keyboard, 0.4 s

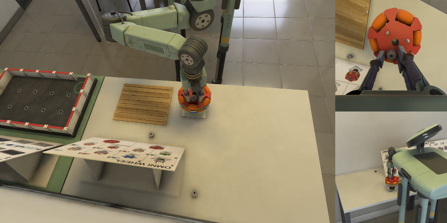R 22 701 442, 0 100 0, 99 0 17, 32. Base. Camera 838, -10 88 47, 99 12 0

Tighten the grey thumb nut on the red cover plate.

> d1 q18 x32
